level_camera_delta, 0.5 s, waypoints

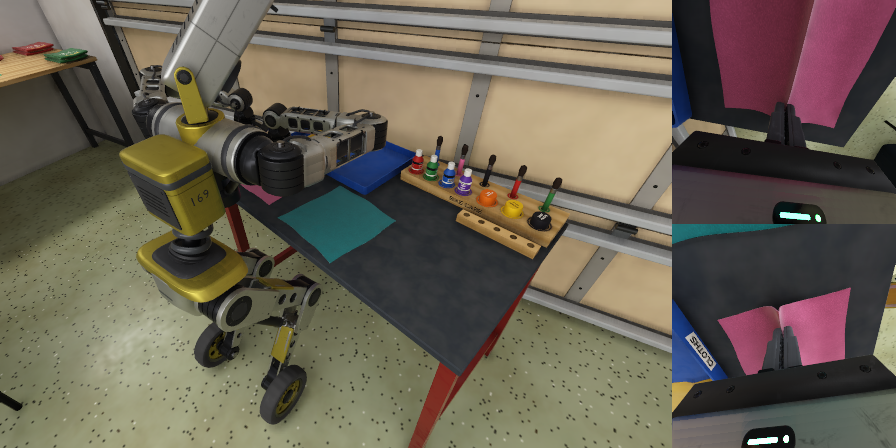R -185 604 925, 0 100 0, -70 0 -72, 2. L -315 602 1051, 0 100 0, -70 0 -71, 2. Base. Camera 648, -2 66 75, 100 3 0

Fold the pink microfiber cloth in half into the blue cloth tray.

R499438500500502500502 L499439499500501500502
